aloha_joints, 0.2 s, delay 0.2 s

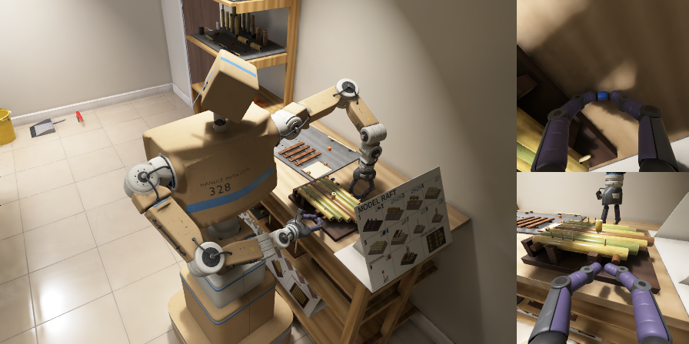R joints 52 -8 -97 75 -9 5 140, 237 272 54, -14 96 -24, 99 14 0, 3, tips 0 -10 146, 0 10 147. L joints 7 103 -33 109 -60 4 -21, 226 557 16, 0 -1 -100, 60 80 -1, 20, tips 0 19 146, 0 -18 147. Torso joints 457. Base. Camera 864 -504 1010, -63 49 -60, 62 79 1
[0.129, 1.791, -0.574, 1.909, -1.046, 0.063, -0.364, 0.16, 0.000, 0.019, 0.146, 0.000, -0.018, 0.147, 0.916, -0.131, -1.698, 1.308, -0.153, 0.086, 2.435, 0.03, 0.000, -0.010, 0.146, 0.000, 0.010, 0.147, 0.457, 0.000, 0.000, 0.000]

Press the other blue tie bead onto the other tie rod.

[0.128, 1.790, -0.574, 1.908, -1.046, 0.062, -0.366, 0.00, 0.000, 0.012, 0.146, 0.000, -0.010, 0.147, 0.916, -0.132, -1.698, 1.307, -0.153, 0.086, 2.435, 0.02, 0.000, -0.010, 0.146, 0.000, 0.010, 0.147, 0.457, 0.000, 0.000, 0.000]
